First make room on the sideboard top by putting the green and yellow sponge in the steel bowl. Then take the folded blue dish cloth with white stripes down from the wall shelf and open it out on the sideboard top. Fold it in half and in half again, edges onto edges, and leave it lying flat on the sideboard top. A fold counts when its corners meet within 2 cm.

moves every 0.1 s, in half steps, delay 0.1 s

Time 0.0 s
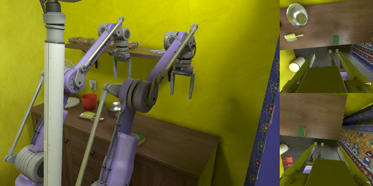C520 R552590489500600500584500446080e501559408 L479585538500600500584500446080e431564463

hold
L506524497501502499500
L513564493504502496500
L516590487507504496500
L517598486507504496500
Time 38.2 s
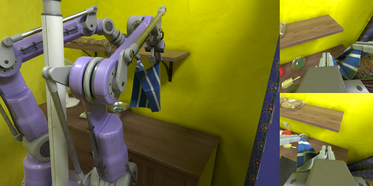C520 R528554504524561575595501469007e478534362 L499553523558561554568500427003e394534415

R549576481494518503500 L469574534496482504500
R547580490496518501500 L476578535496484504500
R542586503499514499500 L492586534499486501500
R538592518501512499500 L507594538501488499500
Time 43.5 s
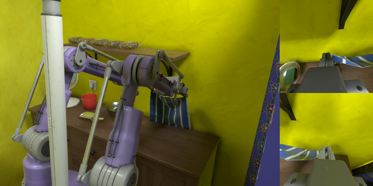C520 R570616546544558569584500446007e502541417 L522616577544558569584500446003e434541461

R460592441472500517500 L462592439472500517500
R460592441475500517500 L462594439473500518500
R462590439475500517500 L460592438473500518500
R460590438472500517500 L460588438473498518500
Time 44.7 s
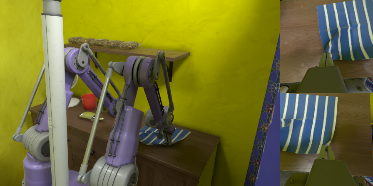C520 R543670503519593530584500446007e503544422 L495670534519593530584500446003e438544463

R467536451482500510500 L469536449480500511500
R481520470489500509500 L481518470487500507500
L493506490
hold
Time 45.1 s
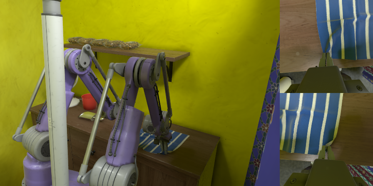C520 R539675496514597522584500446007e504545423 L491675527514597522584500446003e439544464

R500500500
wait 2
R500500503 L501500501
hold
L500500503
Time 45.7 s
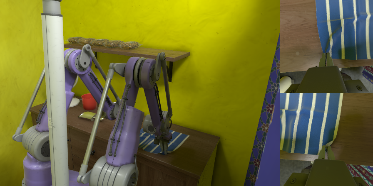C520 R539675496514597522584500446007e504545423 L491675527514597522584500446003e439544464

hold
hold
hold
R501500501500500500511 L500500500500500500515
hold
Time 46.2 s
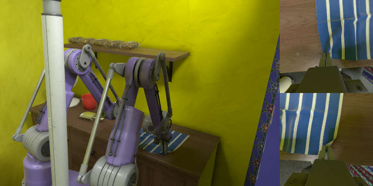C520 R539675497514597522584500446007e504545423 L491675527514597522584500446003e439544464

R500500500
hold
hold
hold
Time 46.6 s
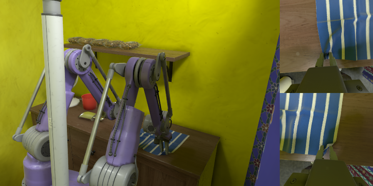C520 R539675497514597522584500446018e504545423 L491675527514597522584500446018e439544464

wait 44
R501502499 L499502499
R503506494 L496508499
R503508492499500499500 L492510500
R503508492 L490510501
R506506489 L487508501
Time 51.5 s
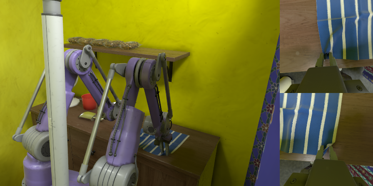C520 R539677495514597522584499446018e504545424 L489677527514597522584500446018e439545465

R510502484 L483504503
R513500482 L482500504
R513500482 L482500504
R513500482 L482502504
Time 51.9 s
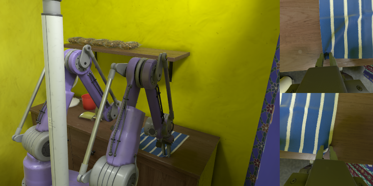C520 R542677491514597522584500446018e505545422 L485677528514597522584500446018e438545466

R513500482 L482500504
R513500482 L480500506
R514500483 L482502507
R514500483 L483500506
